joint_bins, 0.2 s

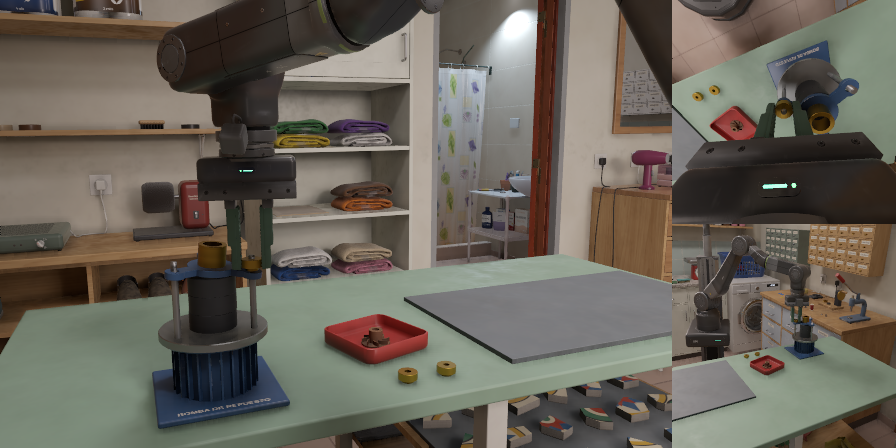R joints -53 46 52 -1 82 47, 496 460 173, 2 0 -100, -10 99 0, 24. Torso joints 430. Camera -165 350 318, 99 1 -16, 1 -100 -1

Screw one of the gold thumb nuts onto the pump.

128 128 128 128 128 128 89 128
